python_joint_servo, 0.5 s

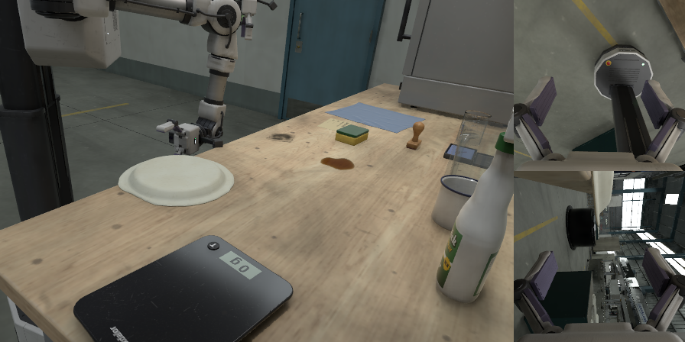R joints 91 -18 101 -37 -82 96, 284 -315 2, -58 -82 1, 0 1 100, 96. L joints 146 0 98 0 -48 0, 564 249 228, 0 0 -100, 0 -100 0, 96. Torso joints 730. Camera 347 -1163 346, 19 89 -42, 98 -17 8
right.servo_j([1.585, -0.323, 1.757, -0.641, -1.433, 1.676])
right.gripper.move(0.096)
left.servo_j([2.545, 0.000, 1.708, 0.000, -0.835, 0.000])
left.gripper.move(0.096)
torso.move(0.730)

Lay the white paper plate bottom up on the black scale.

right.servo_j([1.583, -0.223, 1.784, -0.752, -1.420, 1.708])
right.gripper.move(0.045)
left.servo_j([2.545, 0.001, 1.709, 0.000, -0.834, 0.000])
